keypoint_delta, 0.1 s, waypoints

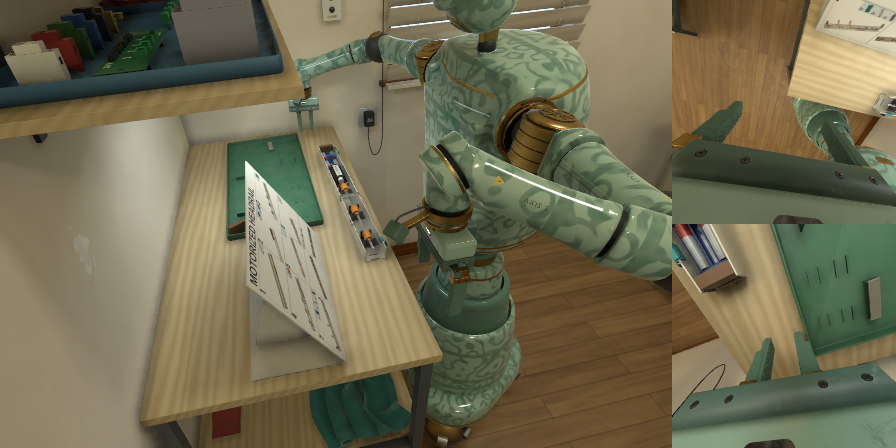R -154 663 1467, 0 100 -2, -100 0 -7, 30. L 136 487 468, 0 100 -1, -21 1 98, 110. Base. Camera 735, -4 61 79, 100 6 0

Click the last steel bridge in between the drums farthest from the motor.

R494500506498500503498500504 L501501498499498503500500503 B500500500
